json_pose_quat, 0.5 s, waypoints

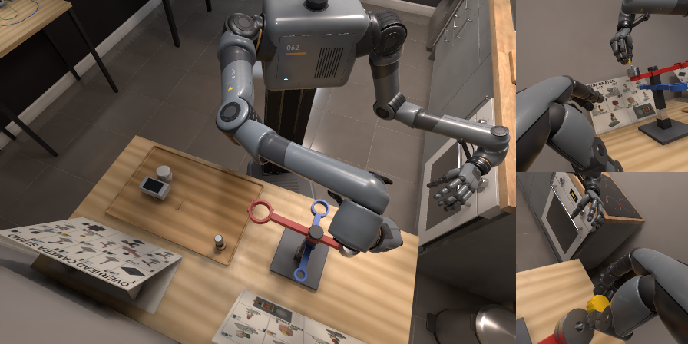R 646 54 334, -1 -1 -100, -10 100 0, 21, tips 17 28 123, 25 65 124, 6 66 124, -14 43 56. L 480 372 208, 18 -72 -67, -70 39 -60, 96, tips 17 13 122, 29 -106 123, 6 -107 125, -18 -107 121. Base. Camera 815 -228 976, -51 5 -86, 8 100 1
{"right": {"position": [0.646, 0.054, 0.334], "rotation": [0.004, 0.049, -0.999, 0.003], "gripper": 0.021, "thumb": [0.017, 0.028, 0.123], "index": [0.025, 0.065, 0.124], "middle": [0.006, 0.066, 0.124], "ring": [-0.014, 0.043, 0.056]}, "left": {"position": [0.480, 0.372, 0.208], "rotation": [0.078, 0.381, -0.829, 0.401], "gripper": 0.096, "thumb": [0.017, 0.013, 0.122], "index": [0.029, -0.106, 0.123], "middle": [0.006, -0.107, 0.125], "ring": [-0.018, -0.107, 0.121]}, "base": [0.000, 0.000, 0.000]}

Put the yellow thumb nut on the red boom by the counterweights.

{"right": {"position": [0.648, 0.004, 0.335], "rotation": [0.005, 0.011, -1.000, 0.003], "gripper": 0.006, "thumb": [0.019, 0.046, 0.118], "index": [0.024, 0.057, 0.122], "middle": [0.006, 0.056, 0.120]}, "left": {"position": [0.484, 0.366, 0.209], "rotation": [0.080, 0.378, -0.831, 0.400]}, "base": [0.000, 0.000, 0.064]}
